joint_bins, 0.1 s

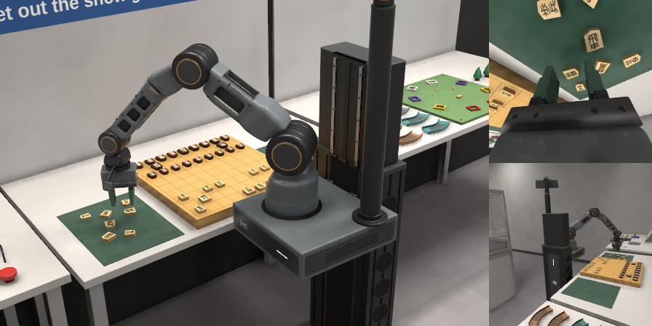R joints 50 45 93 0 43 -112, 377 -385 80, -1 0 -100, 88 -47 -1, 42. Torso joints 495. Base. Camera 946 1176 968, -48 -76 -44, -84 55 -3

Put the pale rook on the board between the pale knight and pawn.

126 137 117 128 130 119 114 128 128 128 128
